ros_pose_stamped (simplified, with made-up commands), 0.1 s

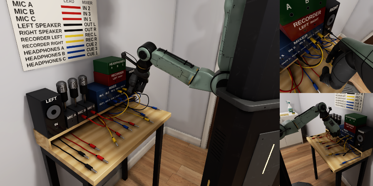R 380 279 163, -9 43 -90, 83 -47 -31, 5, tips 23 39 129, 24 74 131, 8 53 89, -14 49 80. Base. Camera -464 469 539, 88 -25 -39, -27 -96 2
pose: {position: {x: 0.3797, y: 0.2786, z: 0.1628}, orientation: {x: -0.856, y: -0.466, z: -0.064, w: 0.215}}
gripper: {position: 0.0048}
thumb: {thumb_x: 0.0225, thumb_y: 0.0393, thumb_z: 0.1289}
index: {index_x: 0.0239, index_y: 0.0738, index_z: 0.1305}
middle: {middle_x: 0.0080, middle_y: 0.0525, middle_z: 0.0894}
ring: {ring_x: -0.0135, ring_y: 0.0485, ring_z: 0.0800}
base: {forward: 0.0000, left: 0.0000, turn_left: 0.000}

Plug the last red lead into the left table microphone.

pose: {position: {x: 0.3460, y: 0.2921, z: 0.1554}, orientation: {x: -0.781, y: -0.587, z: 0.000, w: 0.215}}
gripper: {position: 0.0046}
thumb: {thumb_x: 0.0223, thumb_y: 0.0389, thumb_z: 0.1289}
index: {index_x: 0.0239, index_y: 0.0740, index_z: 0.1305}
middle: {middle_x: 0.0079, middle_y: 0.0525, middle_z: 0.0895}
ring: {ring_x: -0.0135, ring_y: 0.0486, ring_z: 0.0792}
base: {forward: 0.0003, left: 0.0000, turn_left: 0.000}
